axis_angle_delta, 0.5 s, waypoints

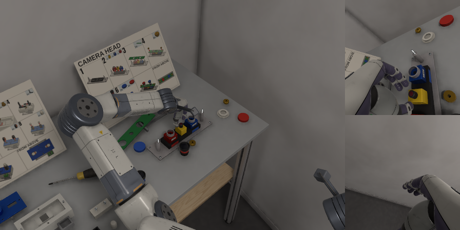R 519 42 274, 0 0 -100, 100 0 0, 96, tips 15 -12 123, 21 106 124, 4 106 125, -13 107 122, -28 104 102. L 295 692 92, 1 3 -100, -65 -76 -3, 28, tips 15 -25 124, 24 -68 126, 6 -69 125, -10 -40 65, -22 -39 59. Base. Camera -17 -206 1097, 21 67 -72, 95 -30 0

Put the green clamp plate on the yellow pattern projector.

right position: 0.0 0.0 0.0
left position: -8.1 2.4 0.0; rotation: -0.05 -0.04 1.00 34.1; gripper: 2.8; thumb: 0.0 0.0 0.0; index: 0.0 0.0 0.0; middle: 0.0 -0.1 0.0; ring: 0.0 0.0 0.1; little: 0.0 0.0 0.0
base: 0.0 0.0 0.0
